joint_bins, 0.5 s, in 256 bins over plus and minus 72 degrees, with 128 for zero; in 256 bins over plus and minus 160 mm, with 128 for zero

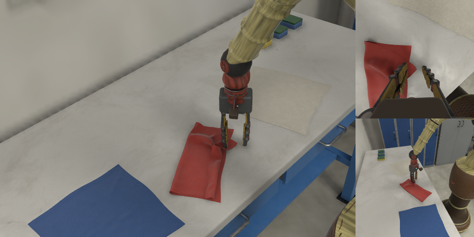R joints 11 25 34 89 0 31 40, 588 -106 25, 0 0 -100, -77 -63 0, 45. Torso joints 324. Camera -4 592 868, 60 -49 -63, -68 -73 -8

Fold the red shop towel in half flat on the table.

127 130 127 126 128 129 129 51 128
